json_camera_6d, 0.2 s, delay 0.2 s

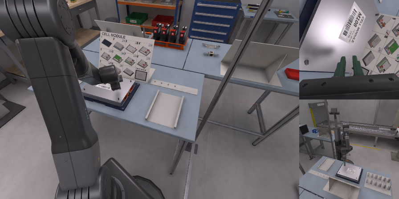R -204 -102 856, -9 7 99, -24 -97 4, 17. Base. Head -50 48. Camera 667, 0 -67 -74
{"arm": {"position": [-0.204, -0.102, 0.856], "rotation": [-0.967, 0.232, -0.107, -0.238, -0.971, 0.041], "gripper": 0.017}, "base": [0.000, 0.000, 0.000], "head": [-0.871, 0.832]}

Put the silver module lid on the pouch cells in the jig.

{"arm": {"position": [-0.172, -0.089, 0.843], "rotation": [-0.963, 0.251, -0.099, -0.216, -0.936, -0.276], "gripper": 0.025}, "base": [0.000, 0.000, 0.000], "head": [-0.870, 0.832]}
